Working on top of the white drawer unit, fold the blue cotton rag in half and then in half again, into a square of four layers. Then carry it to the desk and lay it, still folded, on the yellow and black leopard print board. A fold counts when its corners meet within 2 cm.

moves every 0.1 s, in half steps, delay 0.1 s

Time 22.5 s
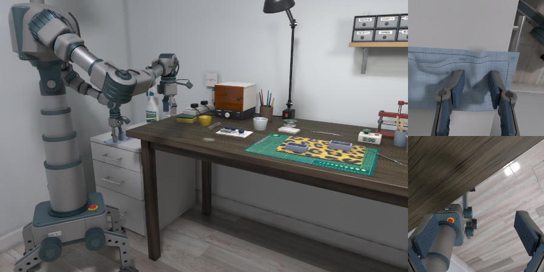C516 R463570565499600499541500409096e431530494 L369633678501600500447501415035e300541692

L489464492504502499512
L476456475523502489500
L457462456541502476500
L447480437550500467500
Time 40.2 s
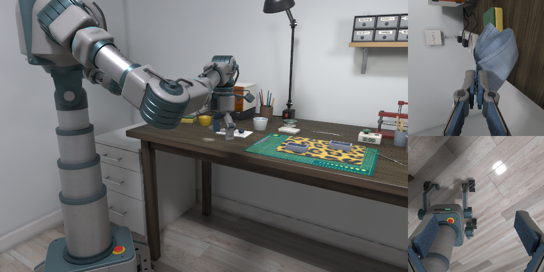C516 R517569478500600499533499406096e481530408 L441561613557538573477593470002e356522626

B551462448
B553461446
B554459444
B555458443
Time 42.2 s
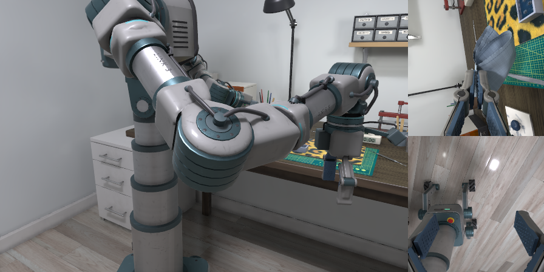C516 R566570385499600500488500401096e503530340 L558561540583538541466593483002e487521591

hold
hold
L544496480500504500500
L587496461500508500500
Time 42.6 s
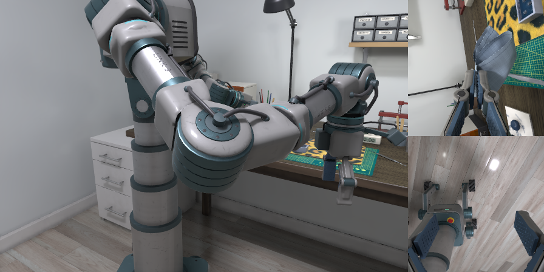C516 R566570385499600500488500401096e503530340 L558561540583538541466593483002e487521591

L606498452500510500500
L606496450500512500500
L604496451500512500500
L602498451500512500500e560530453
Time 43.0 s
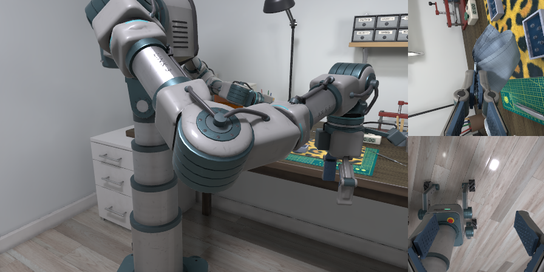C516 R566570385499600500488500401096e503530340 L579561531586537536466593486002e496533582

L602498453500512500500e564522452
L604498453500512500500
L604502453498512500500
L604502451498514500500
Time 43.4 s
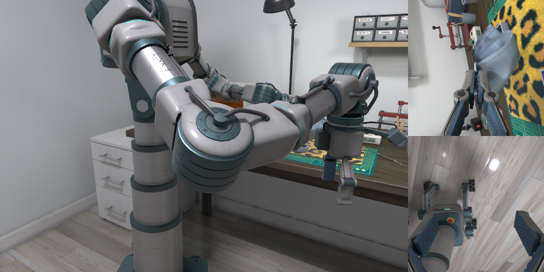C516 R566570385499600500488500401096e503530340 L602561521588537530465593489002e509539571

L602504451500514500500
L595504456500512500500
L559502471
hold
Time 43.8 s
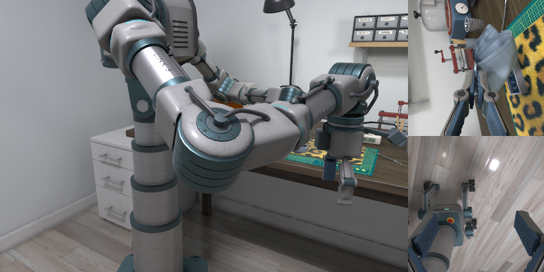C516 R566570385499600500488500401096e503530340 L624563512590537522464593491002e522541559

hold
hold
hold
hold
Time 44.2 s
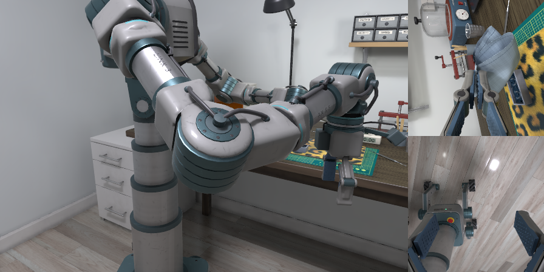C516 R566570385499600500488500401096e503530340 L627563510590537521464593491002e523541557

L520506511
L539514521
L537530519
L518542512500502500500
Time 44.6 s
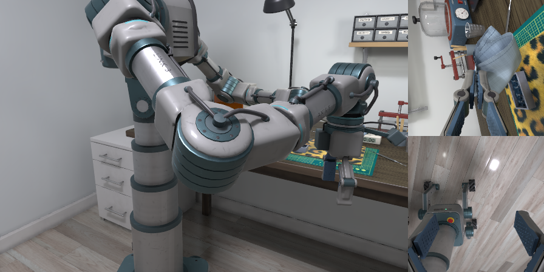C516 R566570385499600500488500401096e503530340 L631565512590537521464593491002e524541556

L484538502
L454528492e481510509
L444524488501500504500
L446526488499500508500
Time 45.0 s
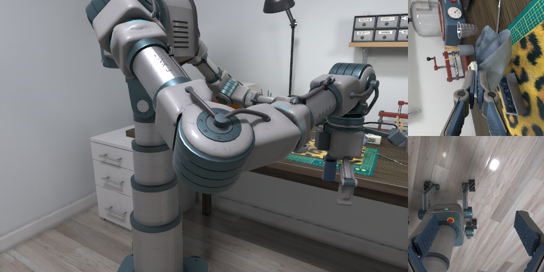C516 R566570385499600500488500401096e503530340 L629573513590537521463593492002e522543556

L452532489498500512500
L454540490496500517500
L460544492495500523500
L467544493494500527500
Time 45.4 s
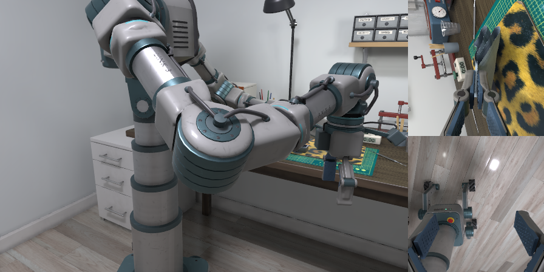C516 R566570385499600500488500401096e503530340 L619581510587545520456589490002e518545558

L477544495494500527500
L483540496493500525500
L490524497494500517500
hold
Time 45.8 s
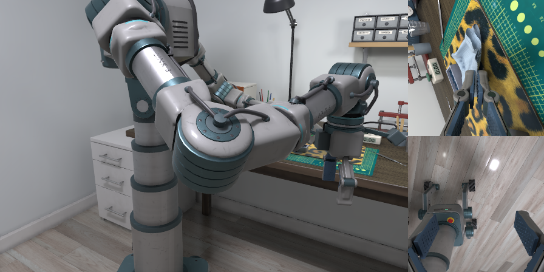C516 R566570385499600500488500401096e503530340 L613591509577562518440579486002e517545557

hold
hold
hold
L498494500502500500516
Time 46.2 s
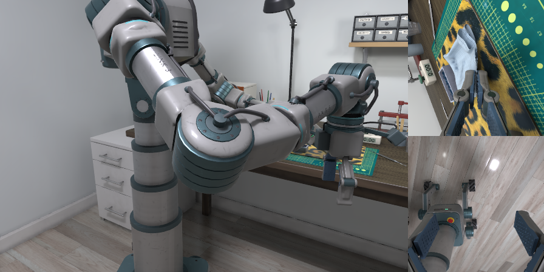C516 R566570385499600500488500401096e503530340 L613592509575564517437577485002e518545557

L496492501
L483492496500500500500
L469492494
L458484492499500504500
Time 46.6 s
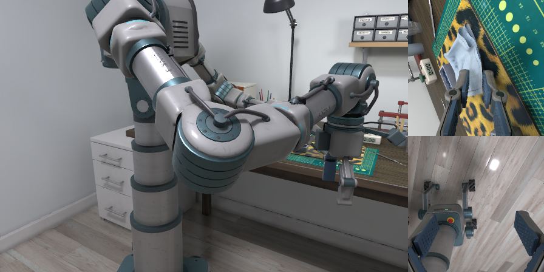C516 R566570385499600500488500401096e503530340 L611591509575564517437577486018e517545558

L452474491497500508500
L456452490496500517500
L464432491495500525500
L485410496493500535500
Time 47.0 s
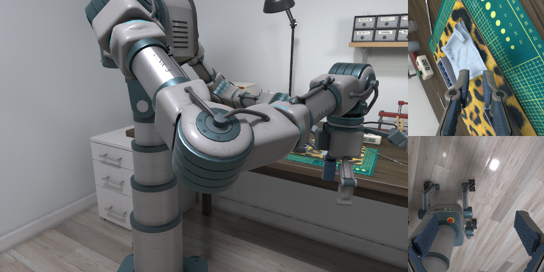C516 R566570385499600500488500401096e503530340 L602583507569571516431570484018e515544561

L502404502492500540500
L506434501494500527500
L502474500
L498494500
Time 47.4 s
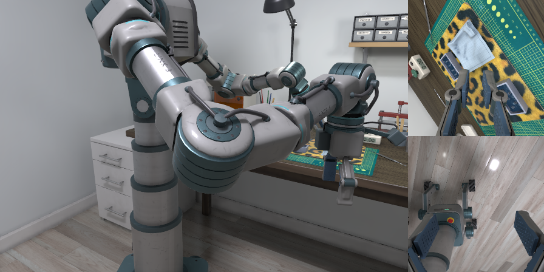C516 R566570385499600500488500401096e503530340 L602569506552584512418554481018e524538561

hold
hold
hold
hold
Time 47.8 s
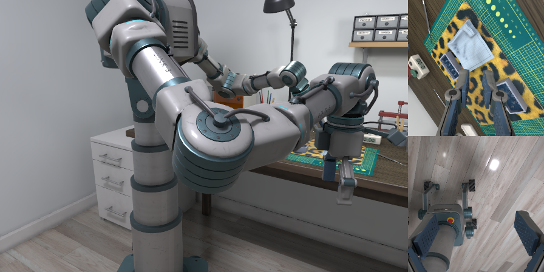C516 R566570385499600500488500401096e503530340 L602568507552585512418553481018e524537561

hold
hold
hold
hold
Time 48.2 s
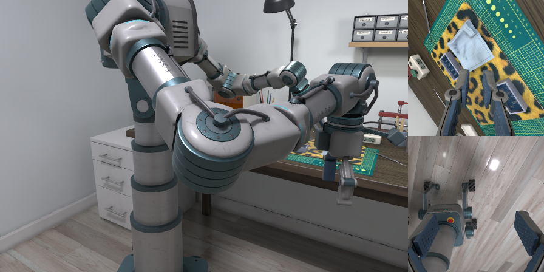C516 R566570385499600500488500401096e503530340 L602568506552585512418553481018e524537561

done
